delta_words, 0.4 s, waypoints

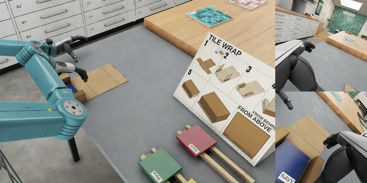R -277 685 784, 0 100 0, 81 0 59, 96, tips 15 -21 118, 21 115 119, 4 115 120. L -261 706 1062, 90 43 -9, -15 10 -98, 96, tips 15 36 107, 21 -130 107, 4 -130 108. Base. Camera 775, 0 68 74, 100 0 0

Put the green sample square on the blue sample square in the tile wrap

R right 117 up 2 near 109 ccw 1t500500500i500500500m500500500 L right 1t500500500i500500501 B500500500
